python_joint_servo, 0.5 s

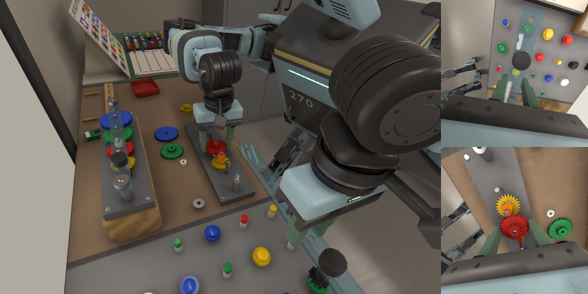R joints 129 23 -87 103 97 -94 14, 474 -61 58, 1 0 -100, 92 -40 1, 58. L joints 151 38 -104 82 -69 97 115, 570 255 172, 0 0 -100, 96 -30 0, 29. Torso joints 332. Base. Camera 771 291 458, -50 -56 -66, -77 63 5
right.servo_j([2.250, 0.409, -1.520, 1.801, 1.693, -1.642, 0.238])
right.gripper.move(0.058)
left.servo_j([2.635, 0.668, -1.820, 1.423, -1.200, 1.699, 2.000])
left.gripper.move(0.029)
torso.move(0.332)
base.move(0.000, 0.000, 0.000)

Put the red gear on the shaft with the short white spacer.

right.servo_j([2.231, 0.411, -1.531, 1.809, 1.671, -1.626, 0.240])
right.gripper.move(0.046)
left.gripper.move(0.018)
